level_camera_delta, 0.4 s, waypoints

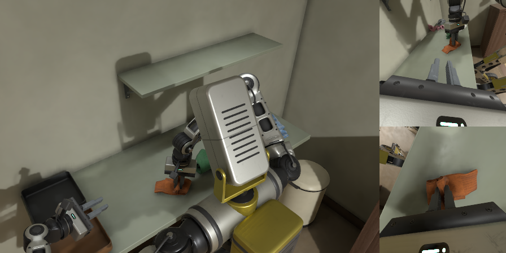R -43 887 807, -11 99 0, -99 -11 6, 9. L -277 776 625, 59 28 76, 65 40 -64, 17. Base. Camera 917, 0 60 80, 100 0 0

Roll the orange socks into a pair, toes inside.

R500497500500500493496 L500500500
